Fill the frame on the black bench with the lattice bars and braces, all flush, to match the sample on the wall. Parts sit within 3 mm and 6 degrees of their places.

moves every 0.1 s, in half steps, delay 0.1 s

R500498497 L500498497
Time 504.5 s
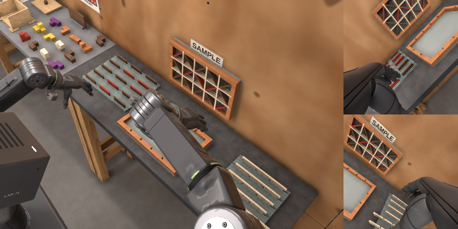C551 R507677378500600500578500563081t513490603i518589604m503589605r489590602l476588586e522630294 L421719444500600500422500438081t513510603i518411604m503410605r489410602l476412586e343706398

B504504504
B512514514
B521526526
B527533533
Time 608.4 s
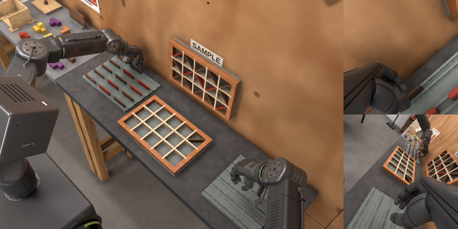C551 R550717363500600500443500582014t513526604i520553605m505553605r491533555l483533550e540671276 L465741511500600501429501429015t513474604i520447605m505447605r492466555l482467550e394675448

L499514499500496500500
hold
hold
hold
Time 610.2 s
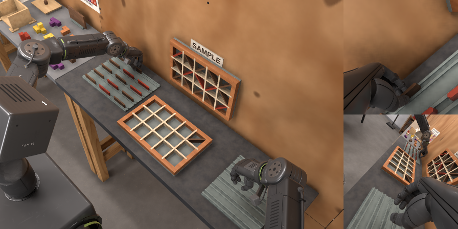C551 R550717363500600500443500582014t513526604i520553605m505553605r491533555l483533550e540671276 L465743511500600500431500428002t513468604i520454606m505454605r492466552l483467548e394676448

L515444465499508499500e490464501
L530446438500516497500r500500498l500500498
L546460410499522496500
L557476393499528496500
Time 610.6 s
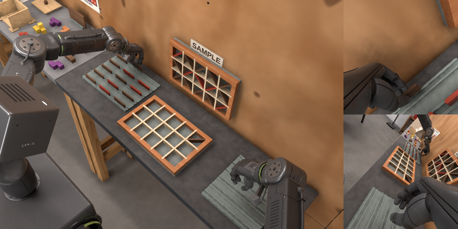C551 R550717363500600500443500582014t513526604i520553605m505553605r491533555l483533550e540671276 L467736507501600500428501431001t512468604i521455605m506454605r492466550l482467546e392671448

L563488384497532497500i498506498r500499498l500499499
L567494383497532497500
L567498383496532496500e521494500
L569498382497532494500e530494500
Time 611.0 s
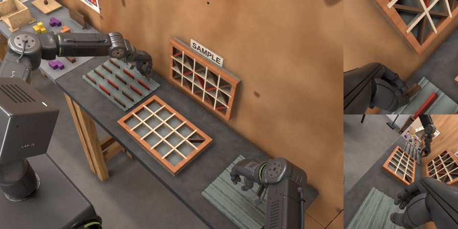C551 R550717363500600500443500582014t513526604i520553605m505553605r491533555l483533550e540671276 L477733490502600500418502443002t512468604i520454606m506454605r492466548l482466544e391669447

L567498380497532494500r500499499l500499499e534492499
L567496380497532494500e536494498
L566496379497532494500e543494497
L568496378497532494500
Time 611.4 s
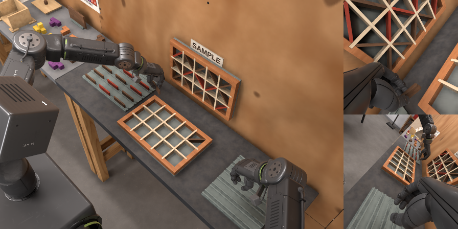C551 R550717363500600500443500582014t513526604i520553605m505553605r491533555l483533550e540671276 L488733472505600498409504458002t512468604i520454606m506454605r492465547l482465543e395667447

L568498378497534497500
L566500379497532497500
L566502382497532497500
L564506383497530494500e566506487
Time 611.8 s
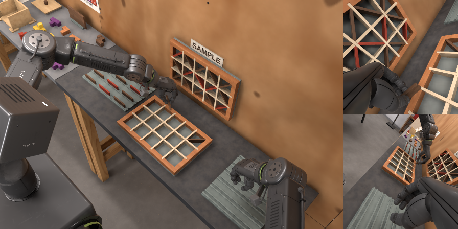C551 R550717363500600500443500582014t513526604i520553605m505553605r491533555l483533550e540671276 L500732452506600496403505476002t512468604i520454606m506454605r492465547l482465543e403667447

L563508387497530494500e569510484
L552514402499526496500e560510483
L539524427499520496500e549518486
L522524453
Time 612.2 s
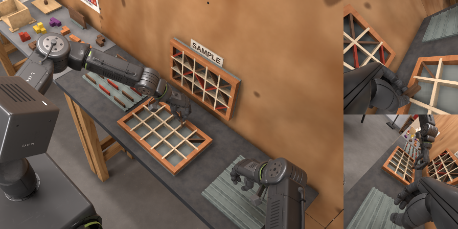C551 R550717363500600500443500582014t513526604i520553605m505553605r491533555l483533550e540671276 L511734434508600494401507492002t512468604i520454606m506454605r492465547l482465543e413668444

R497498500 L510516478499506499500
hold
hold
hold
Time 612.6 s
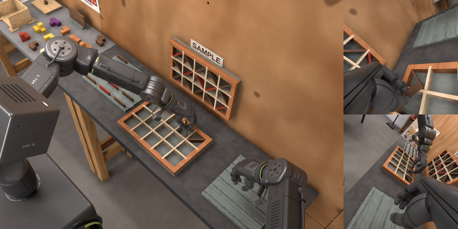C551 R550717363500600500443500582014t513526604i520553605m505553605r491533555l483533550e540671276 L514737429508599493400508497002t512468604i520454606m506454605r492465547l482465543e418670443

hold
hold
hold
L496500501
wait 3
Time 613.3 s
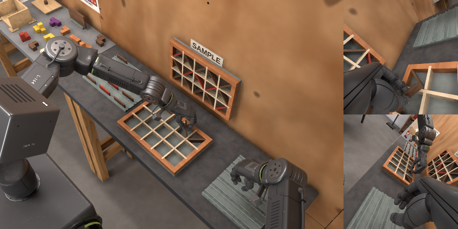C551 R550717363500600500443500582014t513526604i520553605m505553605r491533555l483533550e540671276 L514737429508599493400508497002t512468604i520454606m506454605r492465547l482465543e418670443

L494502503497502505500
L491506502494504511500
L491510502494506511500
L493510501498506507500
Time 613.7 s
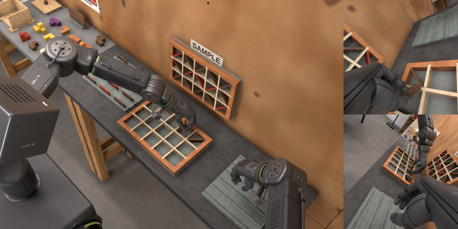C551 R550717363500600500443500582014t513526604i520553605m505553605r491533555l483533550e540671276 L513738429505599491400505498002t512468604i520454606m506454605r492465547l482465543e418670443

L496508504504504502500
L494506505508504500500
L497504505510502499500e507488496
L497502503513502499500
